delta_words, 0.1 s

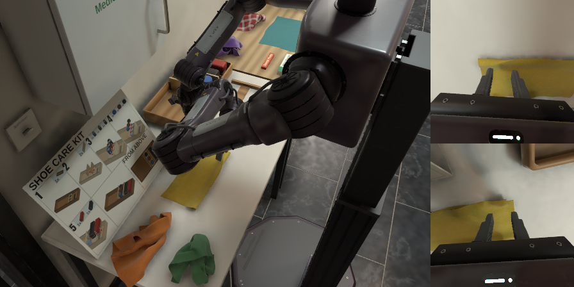R -55 965 890, 10 99 -5, 51 -1 86, 32. L 24 964 828, -13 99 6, -50 -1 -87, 33. Base. Camera 1781, 0 74 67, 100 0 0

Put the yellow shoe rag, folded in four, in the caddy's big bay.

R right 2 down 2 near 2 tipnear 1 ccw 5 tipright 1 open 1 L right 11 down 3 away 14 ccw 4 B500500500
